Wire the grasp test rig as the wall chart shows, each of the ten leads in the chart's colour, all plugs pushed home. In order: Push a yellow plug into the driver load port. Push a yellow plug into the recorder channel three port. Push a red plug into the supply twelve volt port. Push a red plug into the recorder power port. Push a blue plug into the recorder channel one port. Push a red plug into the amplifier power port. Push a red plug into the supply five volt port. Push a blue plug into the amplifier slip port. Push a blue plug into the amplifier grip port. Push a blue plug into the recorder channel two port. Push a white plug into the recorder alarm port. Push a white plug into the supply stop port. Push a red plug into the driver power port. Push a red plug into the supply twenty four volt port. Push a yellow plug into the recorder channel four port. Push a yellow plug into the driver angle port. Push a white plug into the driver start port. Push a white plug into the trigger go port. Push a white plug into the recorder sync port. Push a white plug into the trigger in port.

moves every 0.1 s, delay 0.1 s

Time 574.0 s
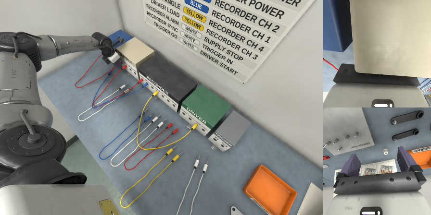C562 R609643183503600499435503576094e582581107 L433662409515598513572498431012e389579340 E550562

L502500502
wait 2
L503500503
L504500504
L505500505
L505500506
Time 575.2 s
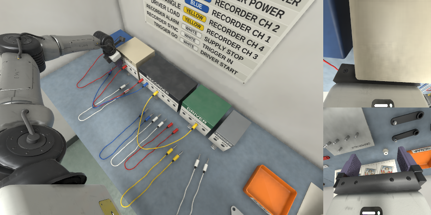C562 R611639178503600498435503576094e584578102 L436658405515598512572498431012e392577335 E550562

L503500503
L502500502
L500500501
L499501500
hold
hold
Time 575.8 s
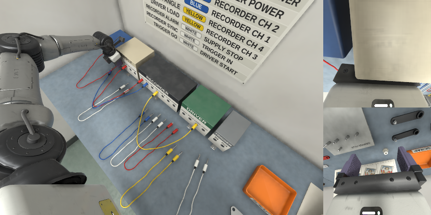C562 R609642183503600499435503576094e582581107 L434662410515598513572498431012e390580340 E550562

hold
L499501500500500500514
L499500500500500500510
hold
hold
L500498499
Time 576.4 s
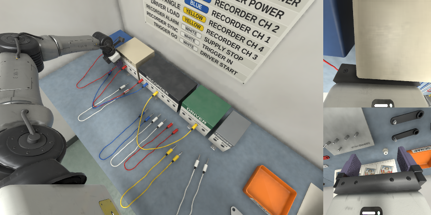C562 R609642183503600499435503576094e582581107 L434662410515598513572498431022e390580340 E550562

L499495498
L497491497
L495488496
L494487495
L493488494
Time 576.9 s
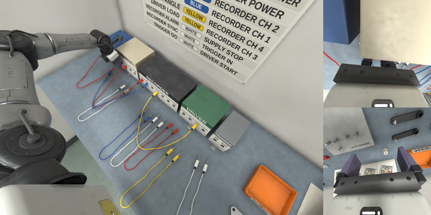C562 R609642183503600499435503576094e582581107 L432657408515598513572498431022e386576338 E550562

L492491491499500500504
L488493487
L484494484
L481495481
L481497484500498500500
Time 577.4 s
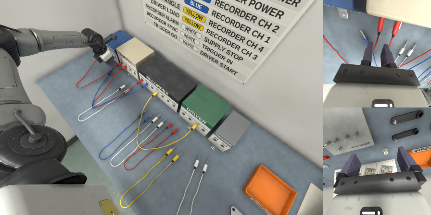C562 R609642183503600499435503576094e582581107 L424653401515598513572498431026e380567333 E550562

L484499492500493500500
L487502500500489500500
L488505505500486500500
L488506507500484500500
L488506507500483500503
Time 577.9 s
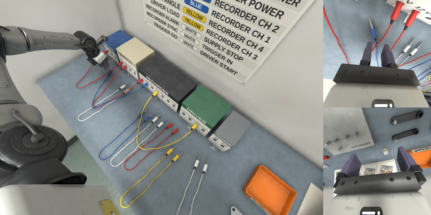C562 R609642183503600499435503576094e582581107 L417654400512598516586498448026e378564332 E550562

L488505507500483500500
L488505507500484500500
L488505507500485500500
L490505506500486500496
L492505505500489500500
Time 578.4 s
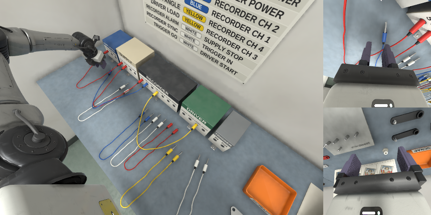C562 R609642183503600499435503576094e582581107 L410657404507598519597497476029e379566333 E550562

L494507503500492501500
L496510501500495501500
L499512500500498500500
L499513500
L499515501
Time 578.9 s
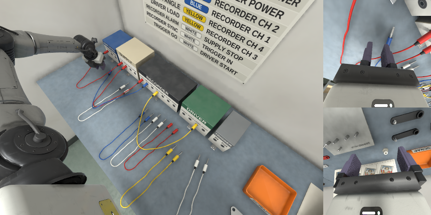C562 R609642183503600499435503576094e582581107 L408663404505598519599498485025e380569334 E550562

L501514500
L503513499
L504510499
L504505499
L505502500
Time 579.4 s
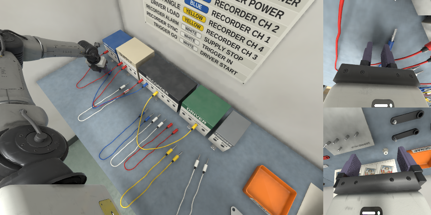C562 R609642183503600499435503576094e582581107 L409668404505598519599498484025e382573335 E550562

L507501499
L509501499
L509500499
L509500499
L508500499
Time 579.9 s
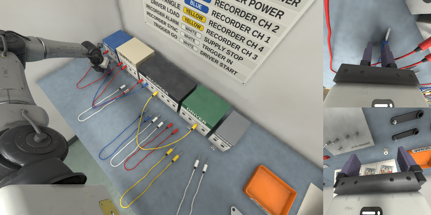C562 R609642183503600499435503576094e582581107 L414669404505598519599498484025e383574336 E550562

L508500498
L507501498
L505503499
L504506499
L502508499
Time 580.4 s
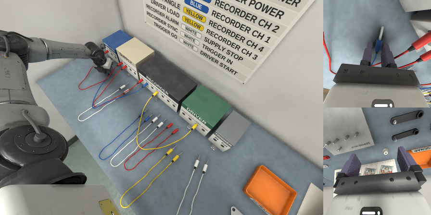C562 R609642183503600499435503576094e582581107 L417670403505598519599498484025e384575337 E550562

L501508500
L500506500
hold
L499501500
hold
hold
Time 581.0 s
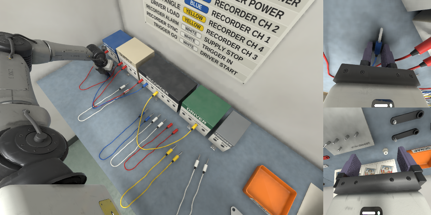C562 R609643183503600499435503576094e582581107 L417673403505598519599498484025e385577337 E550562

L500500498
L500500498500500500475
hold
L500500499
hold
hold
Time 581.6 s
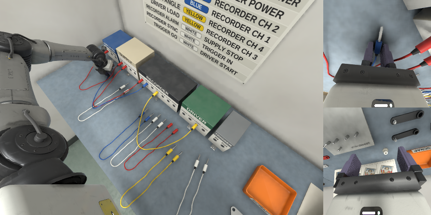C562 R609642183503600499435503576094e582581107 L417673402505598519599498484013e385577337 E550562

hold
hold
hold
L499496501
L498492501
L498488502
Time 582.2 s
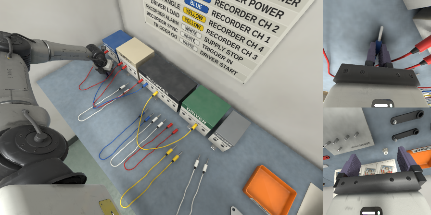C562 R609642183503600499435503576094e582581107 L417671403505598519599498484012e384576337 E550562

L498487503
L497488504
L497490503500501500500
L497492503500504500500
L497494503500508500500
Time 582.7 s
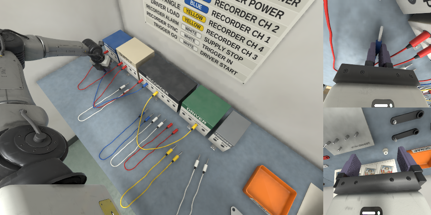C562 R609642183503600499435503576094e582581107 L415665404506598519598498482012e383573336 E550562

L496496503500511500500
L495497503500513500500
L494498503500514500500
L493498504500515500500
L493498504500516500500
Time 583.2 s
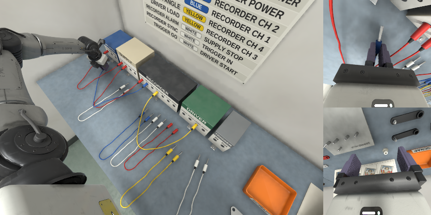C562 R609642183503600499435503576094e582581107 L413663406510598517591498458012e382572335 E550562

L494498503500515500500
L495498503500514500500
L495498503500513500500
L496498503500511500500
L498499502500509500500
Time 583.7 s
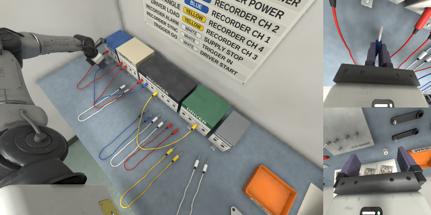C562 R609642183503600499435503576094e582581107 L410662408514598514577498436012e382572335 E550562

L500499502500506500500
L502499503500504500500
L503499505
L505500505
L506500505
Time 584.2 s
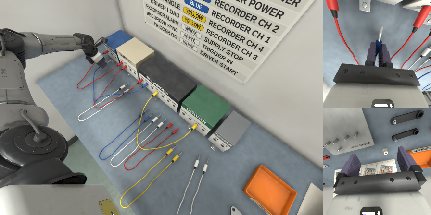C562 R609642183503600499435503576094e582581107 L411662410515598513572498431012e383574336 E550562

L506500505
L503500504
hold
hold
hold
L502500501
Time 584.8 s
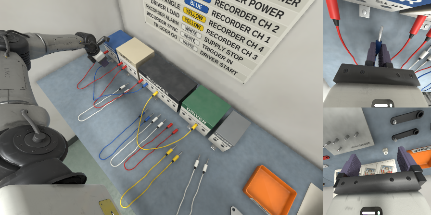C562 R609642183503600499435503576094e582581107 L413662412515598513572498431012e385575337 E550562

L504500503
L505500506
L506499507
L506499506
L505500505501500500500
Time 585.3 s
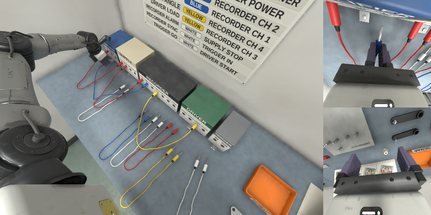C562 R609642183503600499435503576094e582581107 L415662414515598513572498431012e387578338 E550562

L504500504
L503500503
L503501503
L503501503
L503500503
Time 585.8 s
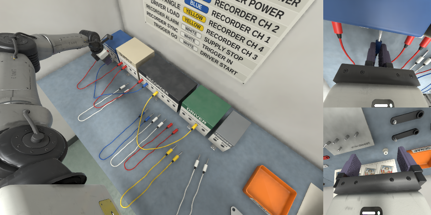C562 R609642183503600499435503576094e582581107 L417662416515598513572498431012e389580339 E550562

L502499503
L502499503
L502499502
hold
hold
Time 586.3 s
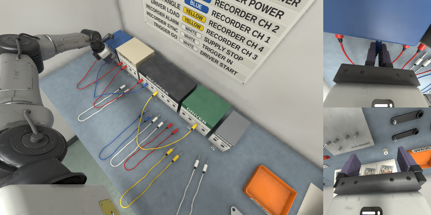C562 R609642183503600499435503576094e582581107 L418662417515598513572498431012e390581340 E550562

L502500502
L503500503
L503499503
L503499503
L504499504
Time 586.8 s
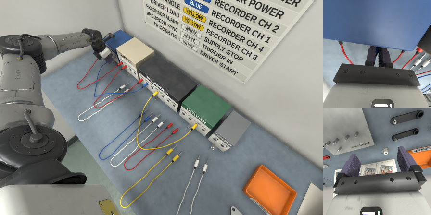C562 R609643183503600499435503576094e582581107 L419662418515598513572498431012e391582340 E550562

L505499505
L505499506
L505500505
L505500505
L506500506
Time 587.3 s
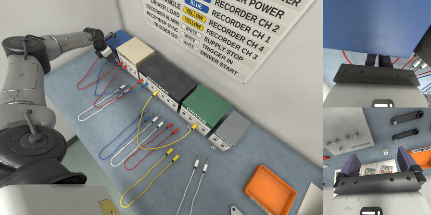C562 R611639178503600498435503576094e584578102 L422659415515598513572498431012e395580336 E550562

L507500507
L508499508
L507499508
L507499507
L506499506
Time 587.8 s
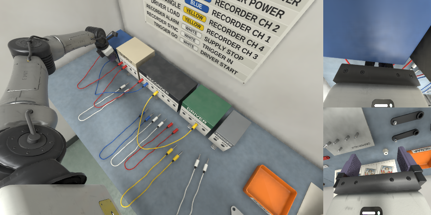C562 R611639178503600498435503576094e584578102 L424659417515598512572498431012e397582337 E550562

hold
hold
hold
L503499503
L501499502
L500499500
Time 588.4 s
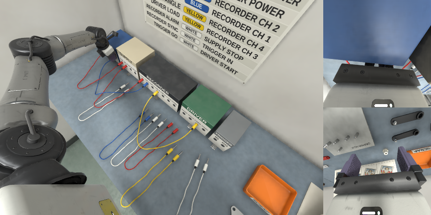C562 R611639178503600499435503576094e584578102 L424659417515598512572498431012e397582337 E550562

L499499499
hold
hold
L499499499500500500514
L499499499500500500510
hold
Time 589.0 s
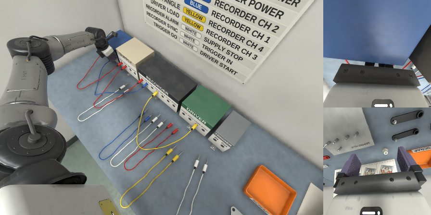C562 R609642183503600499435503576094e582581107 L422662422515598513573498431013e394585342 E550562

hold
hold
L499497499
L497492497
L495489496
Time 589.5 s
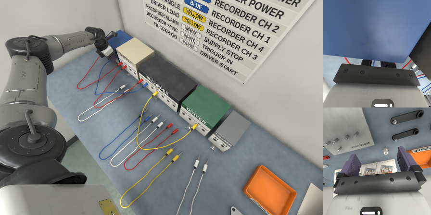C562 R610642183503600499435503576094e582581107 L422661421515598513572498431022e393583341 E550562

L494487495
L494488493
L492489492
L488491488
L484493483500500500505
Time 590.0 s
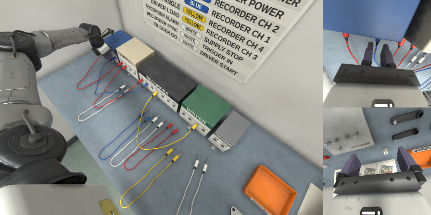C562 R609642183503600499435503576094e582581107 L418654417515598513572498431022e386576338 E550562

L482494480
L484495477
L497495474
L510496471499499499497
L519497469
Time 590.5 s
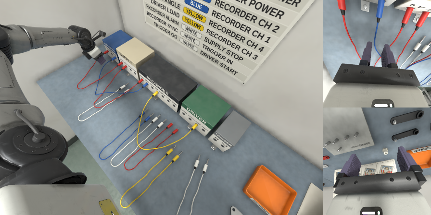C562 R609643183503600499435503576094e582581107 L413651405515598514573499431027e378563332 E550562

L523498468500499500500
L526499467500498500500
L527499466
L527498466
L526497466500499500500
